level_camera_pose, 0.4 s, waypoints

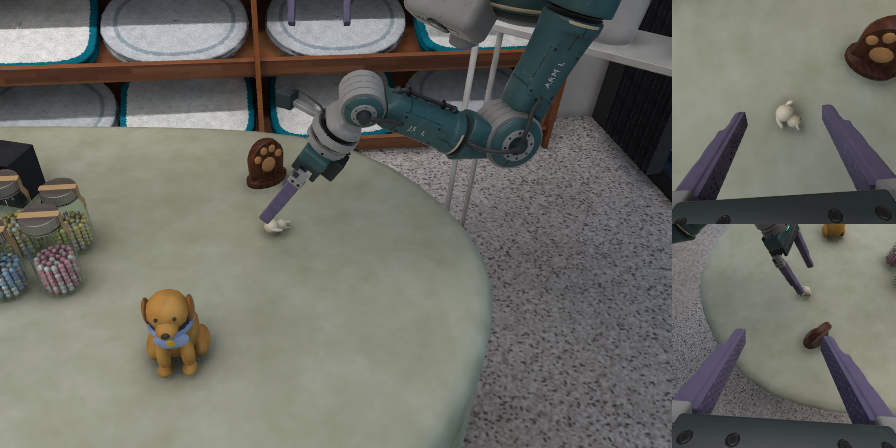R -20 363 985, 0 74 -67, -100 4 6, 80. L -75 558 744, -51 84 17, 32 0 95, 80. Camera 1430, 1 63 77, 100 -2 0
R495591496500574433400504506080 L481639436449584517532500595080

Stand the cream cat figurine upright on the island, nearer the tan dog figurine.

L483645437420560502503500600080
